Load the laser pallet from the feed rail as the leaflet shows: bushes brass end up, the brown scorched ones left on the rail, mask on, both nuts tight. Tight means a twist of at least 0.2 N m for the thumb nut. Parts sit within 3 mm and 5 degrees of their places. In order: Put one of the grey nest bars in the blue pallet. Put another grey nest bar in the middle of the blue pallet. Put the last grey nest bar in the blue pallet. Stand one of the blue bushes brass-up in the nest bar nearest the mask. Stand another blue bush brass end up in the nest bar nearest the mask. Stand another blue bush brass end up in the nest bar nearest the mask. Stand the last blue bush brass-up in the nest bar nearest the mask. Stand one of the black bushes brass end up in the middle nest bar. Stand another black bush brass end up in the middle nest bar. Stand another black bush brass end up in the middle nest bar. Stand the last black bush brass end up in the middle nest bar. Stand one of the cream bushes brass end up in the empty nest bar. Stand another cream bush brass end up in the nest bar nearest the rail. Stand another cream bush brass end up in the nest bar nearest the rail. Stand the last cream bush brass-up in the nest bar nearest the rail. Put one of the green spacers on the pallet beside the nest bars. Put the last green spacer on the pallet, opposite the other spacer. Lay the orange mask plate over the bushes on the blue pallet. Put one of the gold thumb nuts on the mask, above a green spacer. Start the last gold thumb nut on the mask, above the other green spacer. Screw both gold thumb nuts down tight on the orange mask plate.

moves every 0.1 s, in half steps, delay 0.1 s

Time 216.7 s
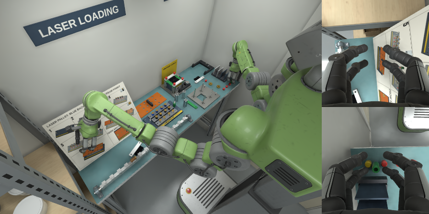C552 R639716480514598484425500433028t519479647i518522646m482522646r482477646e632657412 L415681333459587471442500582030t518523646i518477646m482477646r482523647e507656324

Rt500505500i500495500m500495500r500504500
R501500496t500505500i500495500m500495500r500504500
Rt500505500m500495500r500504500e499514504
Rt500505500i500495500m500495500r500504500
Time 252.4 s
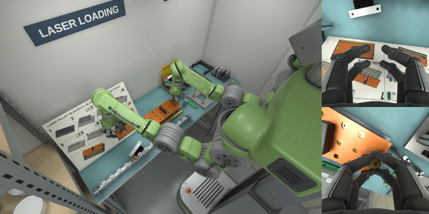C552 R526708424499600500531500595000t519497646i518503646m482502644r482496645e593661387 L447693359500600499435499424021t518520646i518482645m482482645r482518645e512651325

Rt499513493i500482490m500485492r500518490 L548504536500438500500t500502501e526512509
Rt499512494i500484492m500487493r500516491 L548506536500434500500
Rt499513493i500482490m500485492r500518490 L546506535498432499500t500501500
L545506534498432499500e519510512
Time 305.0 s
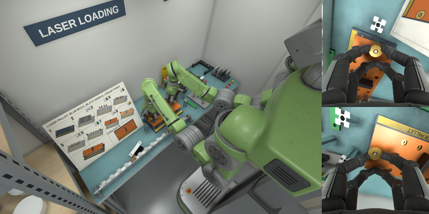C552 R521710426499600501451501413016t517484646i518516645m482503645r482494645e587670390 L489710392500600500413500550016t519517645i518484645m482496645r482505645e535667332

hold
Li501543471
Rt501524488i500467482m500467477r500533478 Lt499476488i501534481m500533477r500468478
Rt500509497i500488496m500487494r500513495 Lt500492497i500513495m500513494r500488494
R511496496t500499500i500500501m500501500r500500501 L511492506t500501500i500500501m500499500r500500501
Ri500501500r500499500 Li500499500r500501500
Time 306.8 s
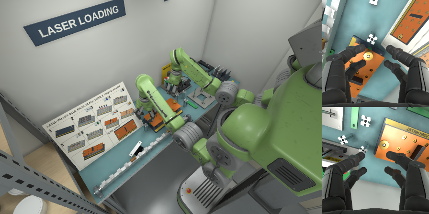C552 R525692433498600502451501413041t518472647i518529647m482528647r482473647e587659394 L480700384495600495404497528040t518528646i518472646m482472647r482527646e532660332

R511448526497500498500 L431482442498444509500
R508474516 L431478442500444507500
R507498510498500499500 L431478445502444504500
R504506505 L431476445504444501500
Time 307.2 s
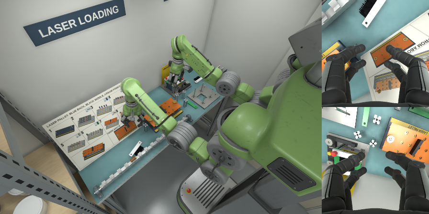C552 R527681439499600500451500413040t518472647i518528647m482528647r482472647e586647398 L464696372493599491402492485040t518528647i518472646m482472647r482527646e525658330

L431474445507444500500
L436476449508448499500
L445482453508454499500
L455490460508462499500
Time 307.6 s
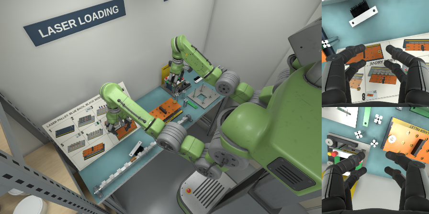C552 R527682440500600500451500413040t518472647i518528647m482528647r482472647e586648398 L449691360498600494417495445040t518528647i518472646m482472647r482527646e514654328

L465500471508470499500
L481510483506482499500
L493516492504492501500
L500512497502496501500
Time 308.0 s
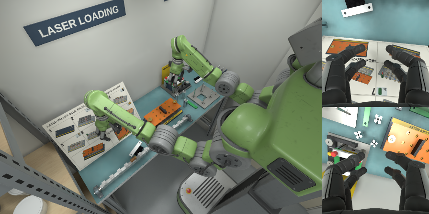C552 R527682439500600500451500413040t518472647i518528647m482528647r482472647e586648398 L440692354501600499432500427040t518528647i518472646m482472647r482527646e507655325

hold
hold
hold
hold
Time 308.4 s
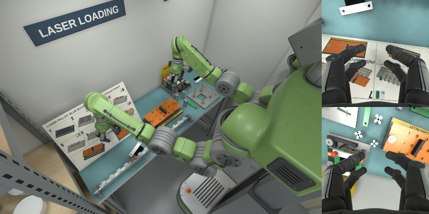C552 R527682440500600500451500413040t518472647i518528647m482528647r482472647e586648398 L440693354500600500433500426040t518528647i518472646m482472647r482527646e506657325

L502498501
hold
hold
L503498500
hold
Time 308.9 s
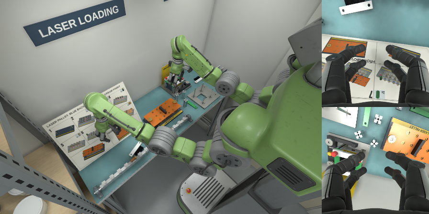C552 R527682440500600500451500413040t518472647i518528647m482528647r482472647e586648398 L439693354500600500433500426040t518528647i518472646m482472647r482527646e506657325

hold
hold
hold
hold
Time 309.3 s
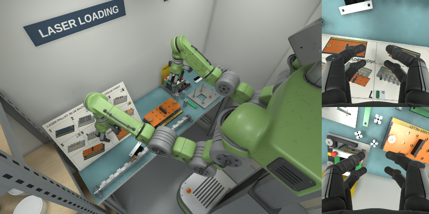C552 R527682439500600500451500413040t518472647i518528647m482528647r482472647e586648398 L439694354500600500433500426040t518528647i518472646m482472647r482527646e506657325

hold
hold
hold
hold
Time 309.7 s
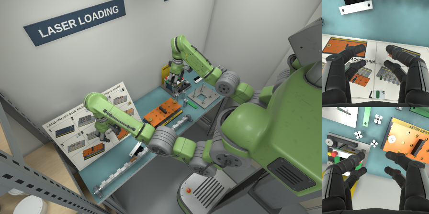C552 R527682439500600500451500413040t518472647i518528647m482528647r482472647e586648398 L439694354500600500433500426040t518528647i518472646m482472647r482527646e506657325

done
